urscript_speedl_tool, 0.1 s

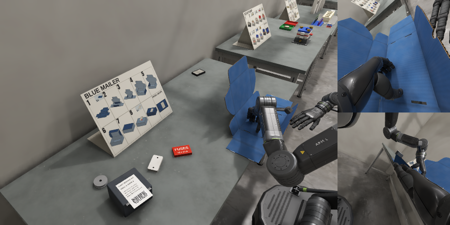R 678 778 884, -39 89 -23, -78 -45 -44, 30, tips 55 104 74, 27 144 97, 4 153 102, -18 144 97, -38 120 89. L 446 753 905, -1 100 0, -22 -1 -98, 66, tips 16 -8 124, 21 -90 125, 3 -88 124, -12 -88 122, -27 -88 110. Base. Camera 1550, 0 60 80, 100 -1 0

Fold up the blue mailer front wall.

speedl(in_tool([-0.058, 0.025, -0.014, 0.14, -0.02, 0.07]), a=5) # right
rq_move(176) # right
set_thumb([0.000, 0.000, 0.000]) # right
set_index([0.000, 0.000, 0.000]) # right
set_middle([0.000, 0.000, 0.000]) # right
set_ring([0.000, 0.000, 0.000]) # right
set_little([0.000, 0.000, 0.000]) # right
speedl(in_tool([0.000, 0.001, 0.006, 0.00, 0.00, 0.00]), a=5) # left
rq_move(66) # left
set_thumb([0.000, 0.015, -0.001]) # left
set_index([0.000, 0.000, 0.000]) # left
set_middle([0.000, 0.000, 0.000]) # left
set_ring([0.000, 0.000, 0.000]) # left
set_little([0.000, 0.000, 0.000]) # left
set_base([0.000, 0.000, 0.00])
